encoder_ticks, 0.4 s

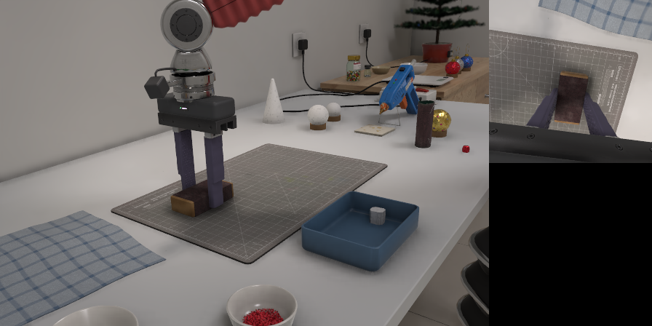R joints 3 63 50 0 67 -48, 779 -42 20, 0 0 -100, 71 -71 0, 50. Camera 770 669 314, -9 -94 -32, -99 11 -5
2085,2767,2613,2049,2812,1500,50

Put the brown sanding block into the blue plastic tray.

2068,2667,2708,2049,2815,1517,42
